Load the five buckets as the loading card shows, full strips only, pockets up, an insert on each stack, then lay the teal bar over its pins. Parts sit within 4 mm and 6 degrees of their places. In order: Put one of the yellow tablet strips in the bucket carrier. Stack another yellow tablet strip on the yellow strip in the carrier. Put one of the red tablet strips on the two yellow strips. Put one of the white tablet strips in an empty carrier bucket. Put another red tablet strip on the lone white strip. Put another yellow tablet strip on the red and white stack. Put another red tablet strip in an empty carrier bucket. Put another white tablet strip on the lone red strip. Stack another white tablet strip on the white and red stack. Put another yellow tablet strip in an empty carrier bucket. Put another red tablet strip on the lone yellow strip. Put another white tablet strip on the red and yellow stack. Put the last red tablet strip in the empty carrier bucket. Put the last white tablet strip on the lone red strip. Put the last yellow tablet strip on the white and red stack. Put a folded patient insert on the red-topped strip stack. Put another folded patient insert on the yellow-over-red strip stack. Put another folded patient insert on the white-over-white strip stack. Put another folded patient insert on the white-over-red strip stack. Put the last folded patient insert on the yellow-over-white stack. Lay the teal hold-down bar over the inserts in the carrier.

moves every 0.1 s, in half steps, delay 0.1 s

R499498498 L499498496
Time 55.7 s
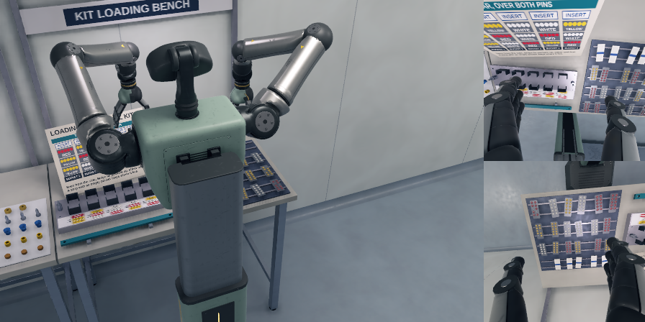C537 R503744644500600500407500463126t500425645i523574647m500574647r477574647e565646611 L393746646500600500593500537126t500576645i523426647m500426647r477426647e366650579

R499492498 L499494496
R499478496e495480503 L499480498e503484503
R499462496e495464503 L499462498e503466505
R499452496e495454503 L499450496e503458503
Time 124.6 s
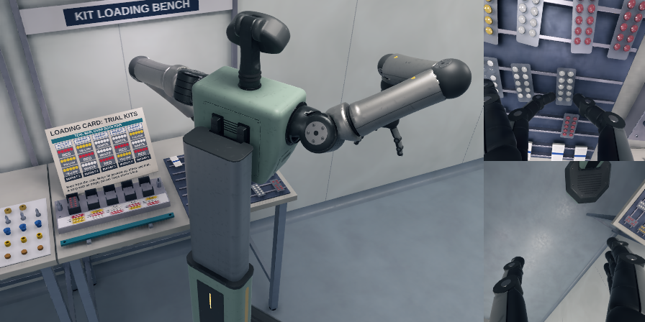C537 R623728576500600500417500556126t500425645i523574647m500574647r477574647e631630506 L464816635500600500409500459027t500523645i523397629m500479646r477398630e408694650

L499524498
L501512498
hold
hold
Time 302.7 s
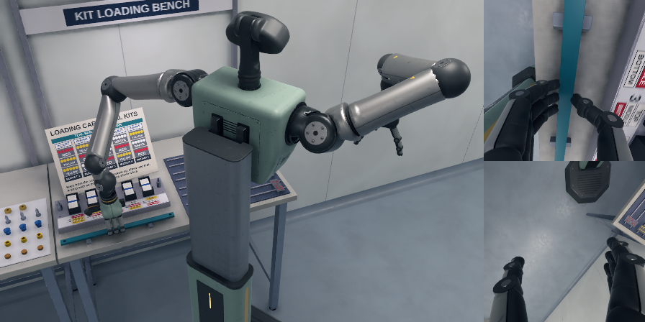C537 R623728576500600500417500556126t500425645i523574647m500574647r477574647e631629507 L380820566500600500463500593016t500519644i523485646m500485646r477485646e386698622

L499430502
L490422520
L481428544
L470452568
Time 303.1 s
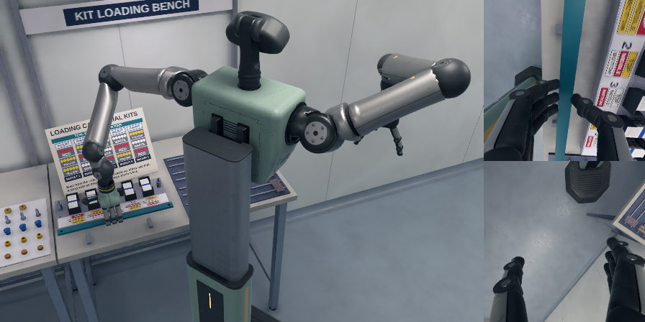C537 R623728576500600500417500556126t500425645i523574647m500574647r477574647e631629507 L379805570499600500463500593016t500519644i523485646m500485646r477485646e386682626

L465482584
L461494593
L459498590
L462500589
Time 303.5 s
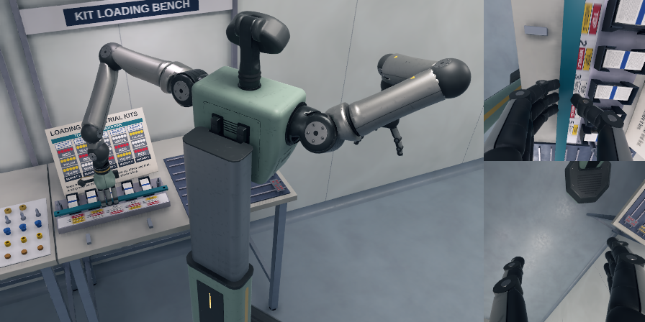C537 R623728577500600500417500556126t500425645i523574647m500574647r477574647e631629507 L371801589500600500463500593016t500519644i523485646m500485646r477485646e389667630

L467500584
L472504573
L478512554
L484516533
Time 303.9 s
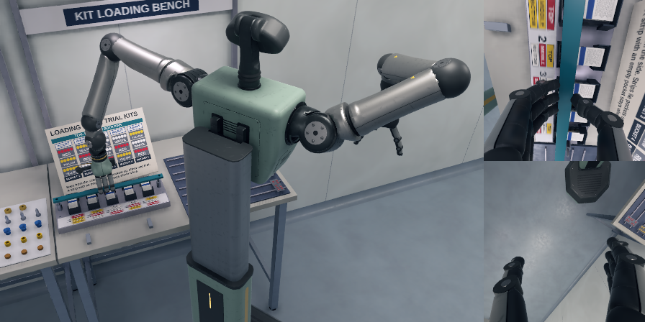C537 R623728577500600500417500556126t500425645i523574647m500574647r477574647e631630507 L364802607500600500463500593016t500519644i523485646m500485646r477485646e390663631

L493516510
L498510501
hold
hold
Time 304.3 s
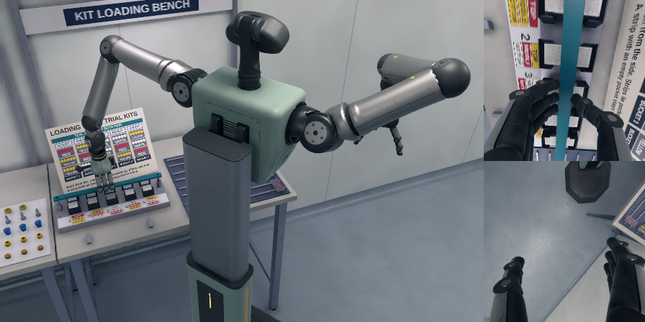C537 R623728576500600500417500556126t500425645i523574647m500574647r477574647e631630507 L363805610500600500463500593016t500519644i523485646m500485646r477485646e389665630

hold
L501498496
L502500494
L502504492
L502508494
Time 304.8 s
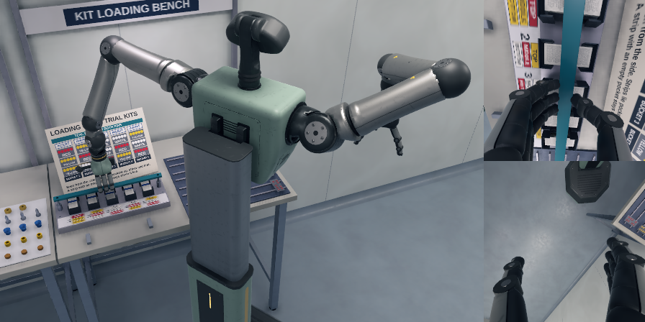C537 R623728577500600500417500556126t500425645i523574647m500574647r477574647e631630507 L363806610500600500463500593016t500519644i523485646m500485646r477485646e389666630

L501508496
L501508498
L501508498
L501508498
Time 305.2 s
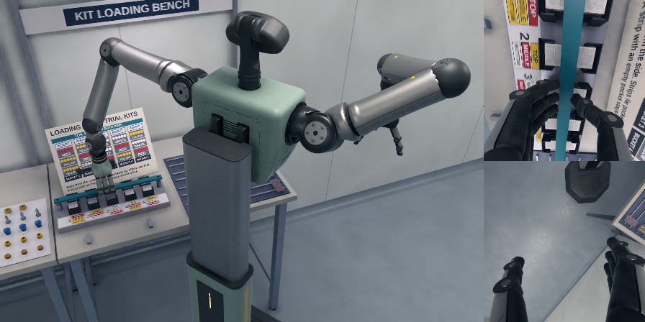C537 R623728576500600500417500556126t500425645i523574647m500574647r477574647e631630507 L363808609500600500463500593016t500519644i523485646m500485646r477485646e389668630

L501508498
L501510498
L501508496
L501504496
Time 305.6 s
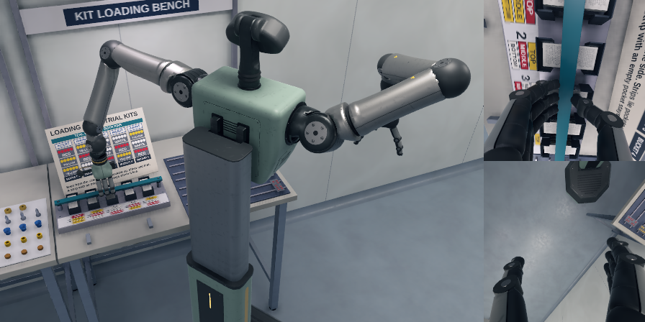C537 R623728576500600500417500556126t500425645i523574647m500574647r477574647e631630507 L363811609500600500463500593016t500519644i523485646m500485646r477485646e388670630

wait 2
Lt500476489i500515494m500514494r500515494
Lt500489496i500507498m500507498r500507498
L499496498t500501500i500500501m500500501r500500501
L499492498i500499500m500499500r500499500
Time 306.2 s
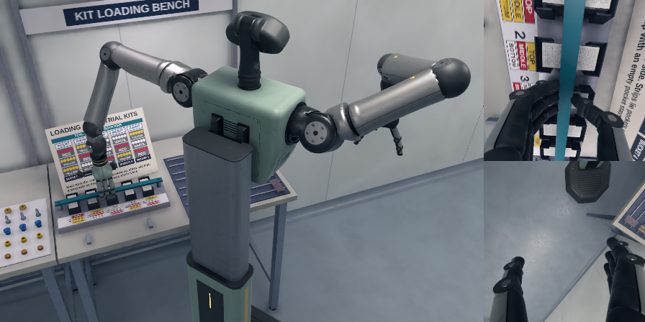C537 R623728576500600500417500556126t500425645i523574647m500574647r477574647e631630507 L363811609500600500463500593017t500520644i523485647m500485646r477485647e388670630

L499476496
L501458496t500500499i500499499m500499499r500499499
L504434493t500501499i500498499m500498499r500498499
L511422484r500499500
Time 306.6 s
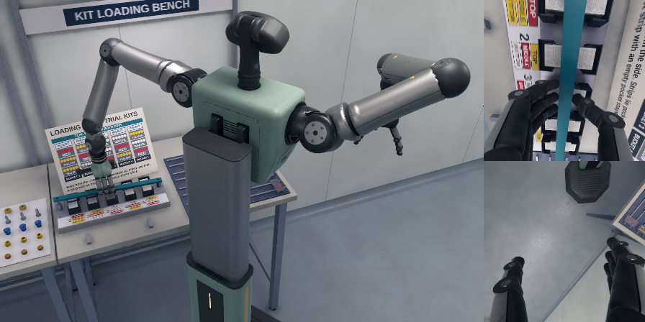C537 R623728577500600500417500556126t500425645i523574647m500574647r477574647e631630507 L363805609500600500463500593020t500521644i523483647m500483646r477483647e390663631

L521430462t500505500i500493500m500494500r500493500
L532446439500502500500t500509501i500490500m500491500r500490500
L539460430m500491500
L537470436t500505501i500494500r500494500
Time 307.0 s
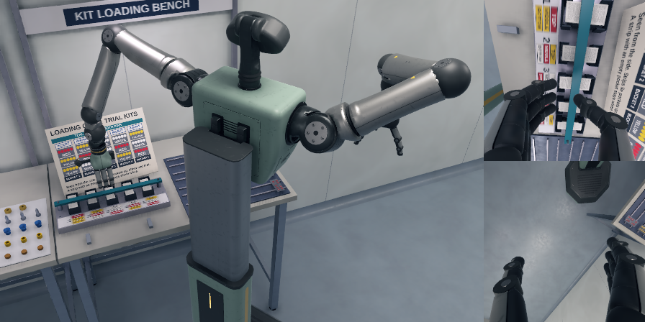C537 R623728576500600500417500556126t500425645i523574647m500574647r477574647e631629507 L368790599499600500464500593032t500526644i523476646m500477646r477476646e393654631

L527480450
L518488466
L509496484
hold
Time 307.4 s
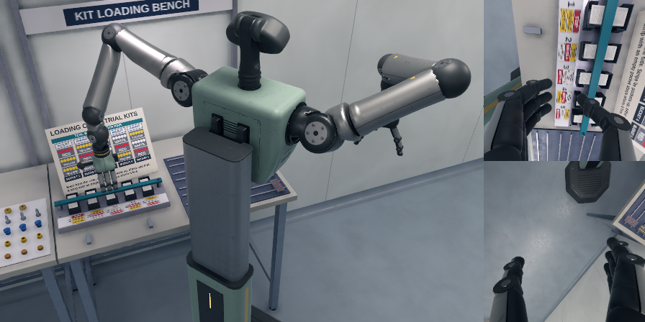C537 R623728576500600500417500556126t500425645i523574647m500574647r477574647e631629507 L374787590499600500464500593040t500530645i523472646m500472646r477472647e392655631

hold
hold
hold
hold
